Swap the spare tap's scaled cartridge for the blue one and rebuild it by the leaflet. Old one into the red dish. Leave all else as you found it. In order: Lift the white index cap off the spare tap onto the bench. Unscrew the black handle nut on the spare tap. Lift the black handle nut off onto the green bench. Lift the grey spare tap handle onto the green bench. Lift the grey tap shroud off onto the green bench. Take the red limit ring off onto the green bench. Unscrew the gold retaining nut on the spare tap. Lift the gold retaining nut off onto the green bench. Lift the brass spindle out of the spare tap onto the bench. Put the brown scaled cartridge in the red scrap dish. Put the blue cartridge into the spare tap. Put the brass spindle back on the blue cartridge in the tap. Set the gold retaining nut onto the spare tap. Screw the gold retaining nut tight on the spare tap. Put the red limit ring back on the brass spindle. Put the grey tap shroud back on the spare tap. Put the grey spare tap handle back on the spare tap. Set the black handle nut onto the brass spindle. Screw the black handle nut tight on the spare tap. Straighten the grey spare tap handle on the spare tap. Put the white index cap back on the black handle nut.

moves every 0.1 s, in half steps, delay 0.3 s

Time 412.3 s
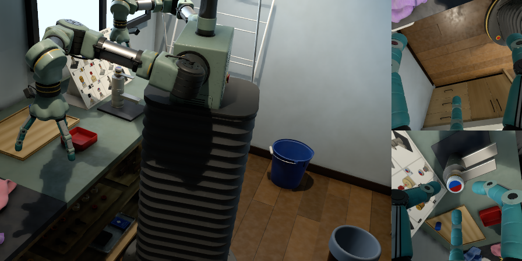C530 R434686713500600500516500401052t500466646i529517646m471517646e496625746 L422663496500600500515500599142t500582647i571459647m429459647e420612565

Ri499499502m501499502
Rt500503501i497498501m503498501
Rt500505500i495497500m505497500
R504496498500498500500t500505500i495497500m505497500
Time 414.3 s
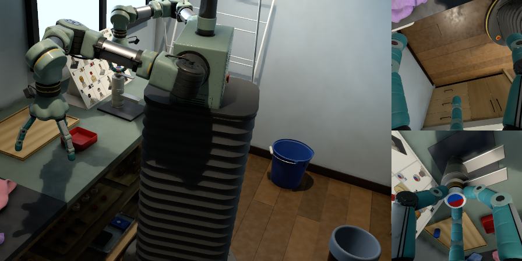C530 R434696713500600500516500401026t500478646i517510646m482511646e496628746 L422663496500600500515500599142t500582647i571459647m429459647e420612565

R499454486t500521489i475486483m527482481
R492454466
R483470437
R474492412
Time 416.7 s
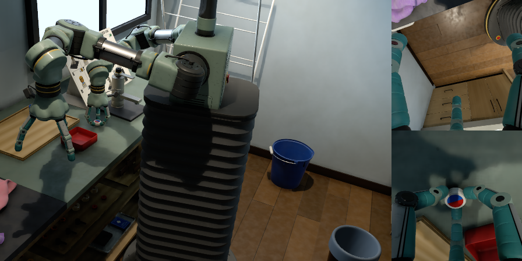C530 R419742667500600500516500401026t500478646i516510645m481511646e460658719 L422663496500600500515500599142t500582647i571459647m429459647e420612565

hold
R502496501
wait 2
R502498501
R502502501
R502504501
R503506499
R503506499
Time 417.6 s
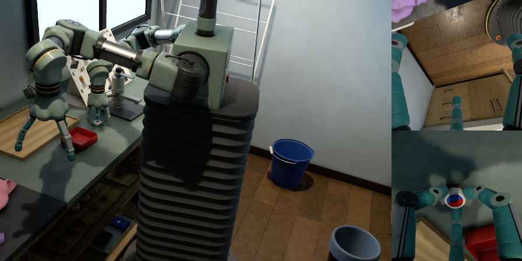C530 R419742667500600500516500401026t500477646i516509645m481510646e460658719 L422663496500600500515500599142t500582647i571459647m429459647e420612565

R501506498t499522489i478486486m528481481
R501506498
R503498499t499524487i476485484m529481479
Rt499525486i474484482m530480477
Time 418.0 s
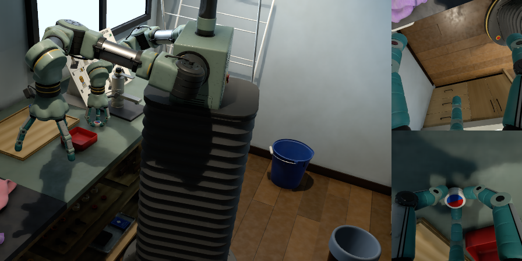C530 R419743667500600500516500401026t500477646i516509645m481510646e460659719 L422663496500600500515500599142t500582647i571459647m429459647e420612565

Rt499525486
Rt499525486
hold
hold
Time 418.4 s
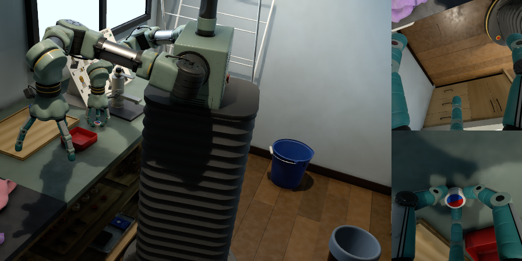C530 R419743667500600500516500401026t500477646i516509646m482510646e460659718 L422663496500600500515500599142t500582647i571459647m429459647e420612565

R503496499500502500500t499520491i480488488m524484485
Rt500507497i493496497m509494496
R501494498t500499500i501500500m499500500
Rt500498500i501501500m498501500
R500496500t500497500i502501500m498501500
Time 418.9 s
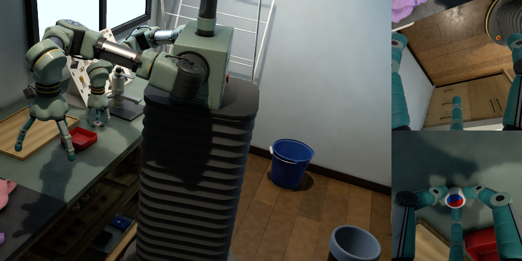C530 R419743667500600500516500401026t500477646i517509646m482510646e460659719 L422663496500600500515500599142t500582647i571459647m429459647e420612565

Rt500497500i503502500m497502500
Rt500493500i509505500m493504500
Rt500495500i508505500m494503500
hold
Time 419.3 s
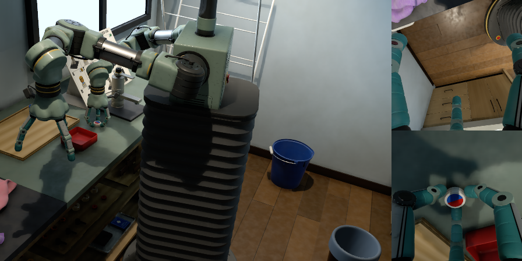C530 R419743667500600500516500401032t500474646i519510646m479512647e460659718 L422663496500600500515500599142t500582647i571459647m429459647e420612565

R503492499m499501500
R503478499
R503460499502502501500t500501500m501500499
R503436502502508501500t500506499i492495498m509495497
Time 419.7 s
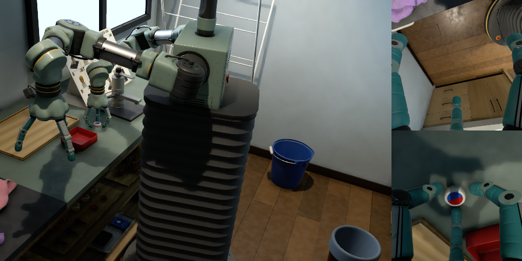C530 R419743667500600500516500401045t500468646i526515646m473515647e460659718 L422663496500600500515500599142t500582647i571459647m429459647e420612565

R504418505500512500500t500501500i499500500m501499500
R507398511500516500500t500505499i493497498m506496498
R510386519500520500500t500516494i481489491m519489491
R512378532500522500500t500501500i498499500m502499500
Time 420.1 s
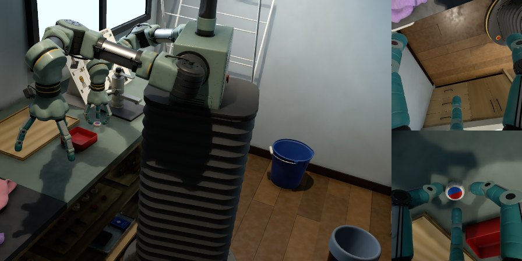C530 R419738667500600501514501401043t500470646i526515646m475514646e460655720 L422663496500600500515500599142t500582647i571459647m429459647e420612565

R515378543500526500500t500495502i506503503m493504503
R519384552498526499500
R523390561500528500500
R526398575501528498500
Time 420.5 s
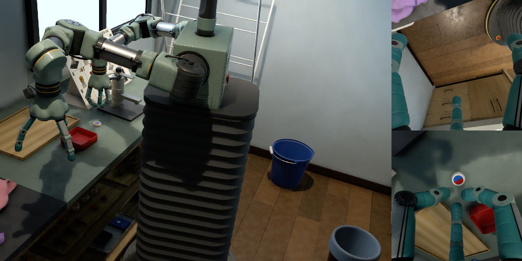C530 R420722670499600500504500400018t500481643i514508642m487507641e462645725 L422663496500600500515500599142t500582647i571459647m429459647e420612565

R530406584501530498500
R533418592501530498500
R533430599500528500500e576462544
R533446604500526500500e578470540
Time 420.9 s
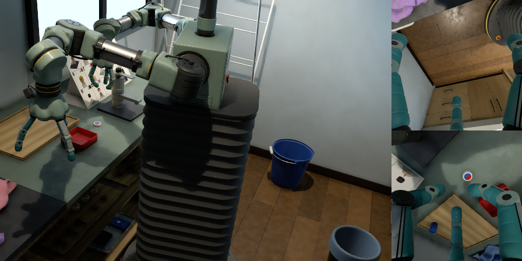C530 R423699681499600500486500401039t500472646i523513646m476513646e470634733 L422663496500600500515500599142t500582647i571459647m429459647e420612565

R534466602500526500500
R531488591501524498500
R527506573501522498500
R518518549501520498500
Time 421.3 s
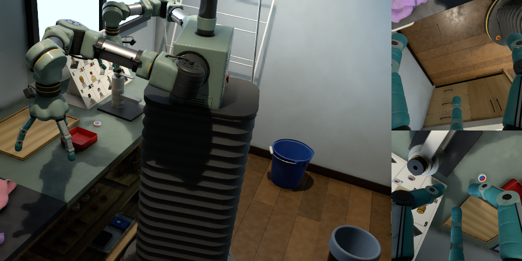C530 R428688696500600500471500404039t500472646i523513646m476514646e485627742 L422663496500600500515500599142t500582647i571459647m429459647e420612565

R511522525500514500500
hold
R503504499502504501500
hold
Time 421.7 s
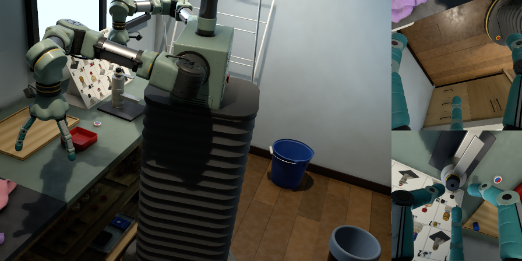C530 R433687713500600500456500410039t500472646i523513646m476514646e495628746 L422663496500600500515500599142t500582647i571459647m429459647e420612565

hold
hold
hold
hold
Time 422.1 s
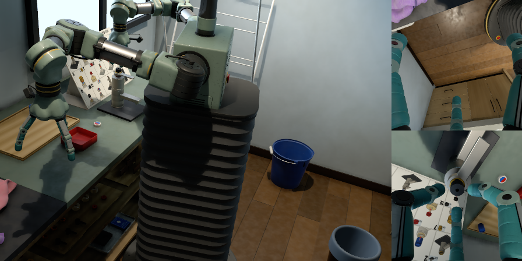C530 R433689714500600500452500412039t500472646i523513646m476514646e496629746 L422663496500600500515500599142t500582647i571459647m429459647e420612565

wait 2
R500514496
R501528494
R501540494
R502536497t500503500i497498500m503499500
R502524497t500504500i496498500m504498500
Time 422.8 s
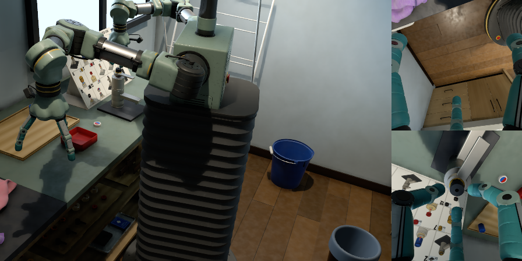C530 R433689714500600501452500412039t500472646i523513646m476514646e496629746 L422663496500600500515500599142t500582647i571459647m429459647e420612565

R502510497500502500500t500504500
Rt500504500i496498500m503498500
R504496498500500500500t500504500i496498500m503498500
Rt500504500i496498500m503498500
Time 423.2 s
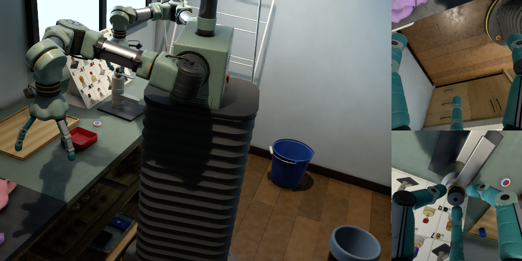C530 R433696713500600501452500412033t500475646i521512646m479512646e495632746 L422663496500600500515500599142t500582647i571459647m429459647e420612565

Rt500504500i496498500m504498500
Rt500499500i496498500
Rt500501500i500499500m501500500
Rt500510496i489493494m511493494
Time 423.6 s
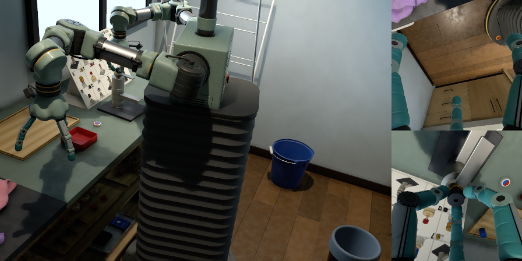C530 R433696713500600500452500412025t500479646i517510646m482510646e495632746 L422663496500600500515500599142t500582647i571459647m429459647e420612565

Rt500520490i478487485m522487486
Rt500525486i471483478m530483479
R501496498i472484479m528483479
Ri473484480m527482480
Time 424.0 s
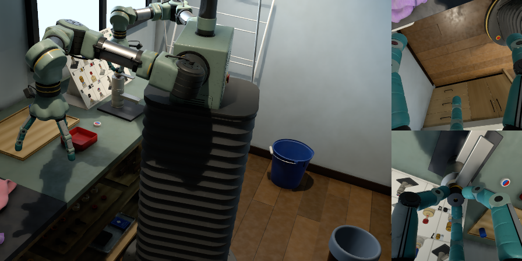C530 R433696713500600500452500412021t500481646i515508646m484510646e496632746 L422663496500600500515500599142t500582647i571459647m429459647e420612565

hold
hold
R502490497500498500500
R501484498500494500500
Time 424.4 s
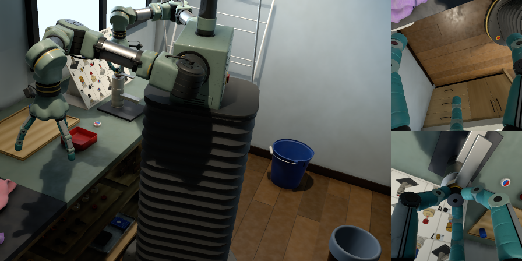C530 R433696713500600500452500412019t500481646i513508645m485510645e495632746 L422663496500600500515500599142t500582647i571459647m429459647e420612565

R501484498500484500500
R501484498499468502500m526481480
R504486498499430502500
R504486498501394503500
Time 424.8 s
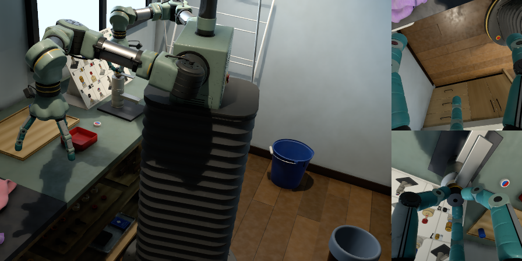C530 R433696713501600500454501411019t500481646i513508645m485510646e495632746 L422663496500600500515500599142t500582647i571459647m429459647e420612565

R502486497502366501500e492478498 Le500502500
R501486498502358501500e489478496
R502486497500354500500e493476496
R500486496500354500500
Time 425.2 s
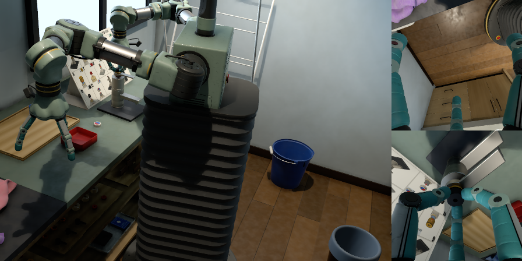C530 R433696713500600500487500401019t500481646i513508645m484510646e496631746 L422663496500600500515500599142t500582647i571459647m429459647e420612565

R500488496500354500500i473484479m528483479
R500486496500356500500
R501486494500356500500
R503486495500354500500
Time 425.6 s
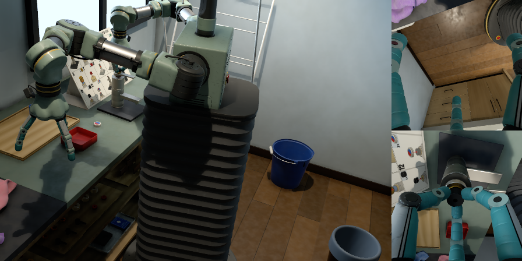C530 R433696714500600500568500426019t500481646i513508645m484509646e496627746 L422663496500600500515500599142t500582647i571459647m429459647e420612565

R504486493500354500500
R504486493500354500500e495476497
R504486493500354500500
R504486493500354500500
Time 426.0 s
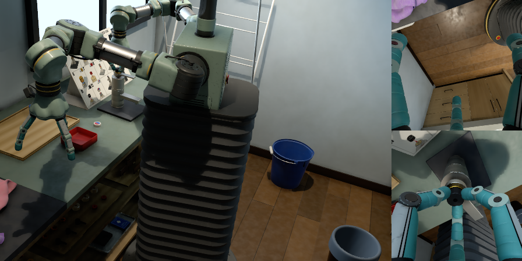C530 R433696714500600500600500505019t500481646i513508645m485510646e495626746 L422662496500600500515500599142t500582647i571459647m429459647e420612564

R504488493500356500500
R506490494500356500500
R506494494498354499500
R505500496499354497500
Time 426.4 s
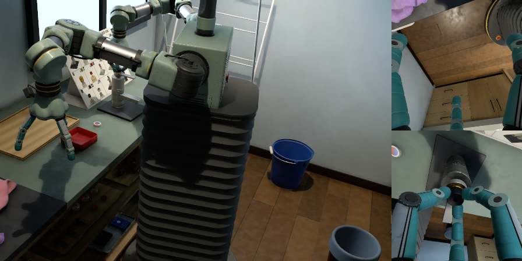C530 R433696714500600500550500587019t500481646i513508645m485510646e495622746 L421663496500600500515500599142t500582647i571459647m429459647e419612564

R505504496501354498500
R505506496501356498500e490484494
R506506497500356500500
R505506499499364497500t500518491i479487486m522486486
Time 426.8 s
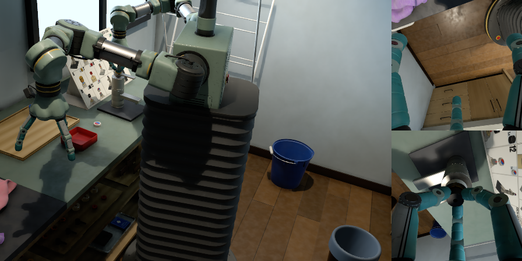C530 R433696713500600500464500593019t500481646i513509645m485510646e495621745 L422663496500600500515500599142t500582647i571459647m429459647e419612564

R504500500501404498500t500506497i493495496m508495496
R504496500501462498500t500499500i501500500m499500500
R504496500500538500500t500498500i501501500m498501500
R505496499498596499500t500497500i502502500m498501500
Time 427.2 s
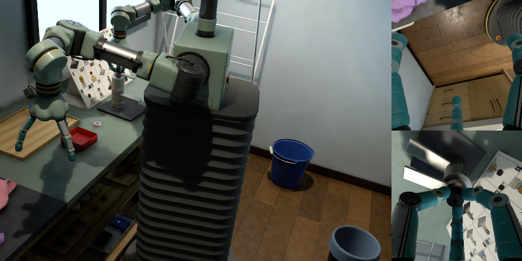C530 R433696713499600500410499543019t500481646i513508645m485510645e494618745 L422663496500600500515500599142t500582647i571459647m429459647e420612565

R504498498498632499500t500497500i503502500m497502500
R504496498500644500500t500494500i509505500m493503500
R503498499500648500500e496506500
R503496499500648500500i506502501m496501501
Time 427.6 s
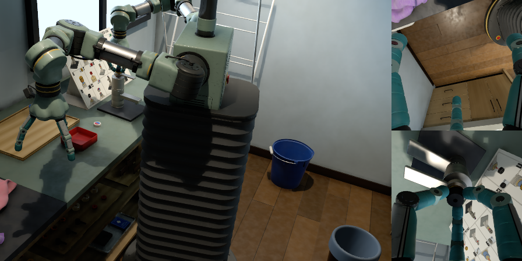C530 R433696713500600500412500547025t500478646i515510646m483512646e494619745 L422663496500600500515500599142t500582647i571459647m429459647e420612565

R501496498500646500500
R501498498500646500500i501500501
R503498499500646500500
R503498499500648500500
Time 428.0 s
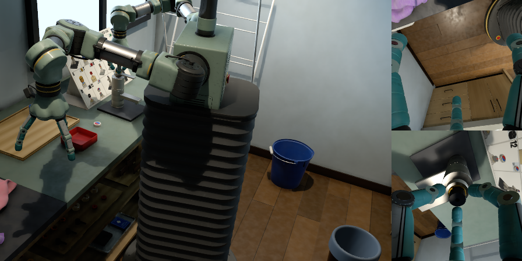C530 R433696713500600500492500600039t500473646i524514646m476514646e494620745 L422662496500600500515500599142t500582647i571459647m429459647e420612565

R504496498500646500500
R502496497502646501500
R502498497502646501500
R502498497500646500500e492512498
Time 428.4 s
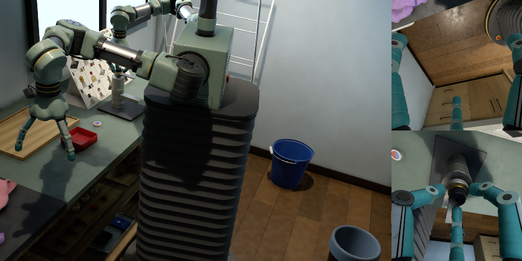C530 R433696713500600499572500569040t500472646i524514647m476514647e495623746 L422663496500600500515500599142t500582647i571459647m429459647e420612565

R501498498500646500500
R501496498500648500500
R501496498500648500500
R503496499500648500500
